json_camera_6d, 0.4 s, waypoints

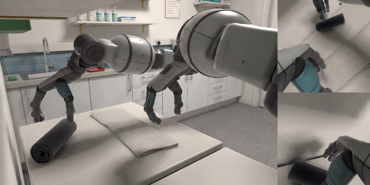R -279 80 672, 0 100 5, -99 0 14, 90, tips 21 3 153, 30 113 155, 6 113 155. L 90 67 668, 17 94 30, 91 -27 33, 60, tips 21 -18 153, 30 -98 155, 5 -98 155. Camera 1200, -3 -97 -26
{"right": {"position": [-0.279, 0.080, 0.672], "rotation": [-0.141, 0.047, -0.989, -0.990, -0.003, 0.141], "gripper": 0.090, "thumb": [0.021, 0.003, 0.153], "index": [0.030, 0.113, 0.155], "middle": [0.006, 0.113, 0.155]}, "left": {"position": [0.090, 0.067, 0.668], "rotation": [-0.386, -0.214, 0.898, 0.907, -0.266, 0.326], "gripper": 0.060, "thumb": [0.021, -0.018, 0.153], "index": [0.030, -0.098, 0.155], "middle": [0.005, -0.098, 0.155]}}

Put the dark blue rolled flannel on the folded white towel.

{"right": {"position": [-0.280, 0.146, 0.695], "rotation": [-0.095, 0.052, -0.994, -0.995, 0.003, 0.095], "gripper": 0.090, "thumb": [0.021, 0.003, 0.153], "index": [0.030, 0.113, 0.155], "middle": [0.006, 0.113, 0.155]}, "left": {"position": [0.090, 0.067, 0.668], "rotation": [-0.385, -0.214, 0.898, 0.907, -0.266, 0.326], "gripper": 0.061, "thumb": [0.021, -0.018, 0.153], "index": [0.030, -0.099, 0.155], "middle": [0.006, -0.099, 0.155]}}
